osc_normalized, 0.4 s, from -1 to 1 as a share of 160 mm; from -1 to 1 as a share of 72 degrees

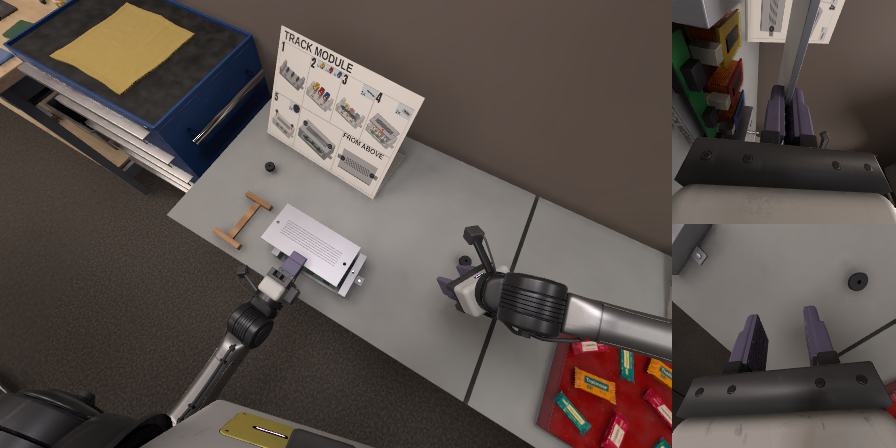R 360 -202 164, 28 25 -93, 68 -74 1, 40. L 334 137 98, 95 -32 -2, 2 -1 100, 5. Base. Head 14 69. Camera 214 14 711, 35 9 -93, 25 -97 0

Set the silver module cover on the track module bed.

[0.000, 0.000, 0.000, 0.000, 0.000, 0.000, 0.15, -0.059, -0.121, -0.092, -0.004, -0.011, 0.025, 1.00, 0.000, 0.000, 0.000, 0.000, 0.000]
